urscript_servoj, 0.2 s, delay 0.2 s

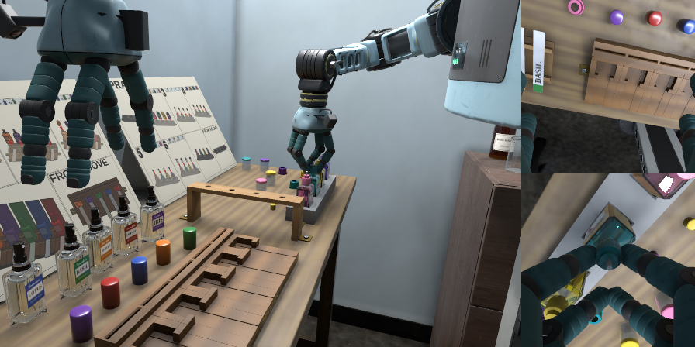R joints 65 73 -82 134 -106 84 -147, 340 -241 90, 0 0 -100, 89 46 0, 13, tips 18 -14 130, 19 15 131, -19 5 130, -19 -5 130. L joints 89 49 -81 83 -91 98 -57, 539 284 220, 0 0 -100, 0 -100 0, 112, tips 19 66 131, 19 -66 131, -19 -66 131, -19 66 131. Torso joints 687. Base. Camera 349 613 301, 11 -96 -27, -99 -13 4
servoj([1.1291, 1.2774, -1.4259, 2.3334, -1.8553, 1.4602, -2.5620]) # right
rq_move(226) # right
set_thumb([0.018, -0.014, 0.130]) # right
set_index([0.019, 0.015, 0.131]) # right
set_middle([-0.019, 0.005, 0.130]) # right
set_ring([-0.019, -0.005, 0.130]) # right
servoj([1.5613, 0.8631, -1.4146, 1.4496, -1.5963, 1.7178, -0.9862]) # left
rq_move(0) # left
set_thumb([0.019, 0.066, 0.131]) # left
set_index([0.019, -0.066, 0.131]) # left
set_middle([-0.019, -0.066, 0.131]) # left
set_ring([-0.019, 0.066, 0.131]) # left
set_torso([0.687])
set_base([0.000, 0.000, 0.0000])

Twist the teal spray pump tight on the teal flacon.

servoj([1.0758, 1.3159, -1.3891, 2.3767, -1.8684, 1.4546, -1.8290]) # right
rq_move(255) # right
set_thumb([0.018, -0.002, 0.125]) # right
set_index([0.019, -0.005, 0.122]) # right
set_middle([-0.019, -0.011, 0.120]) # right
set_ring([-0.019, 0.012, 0.121]) # right
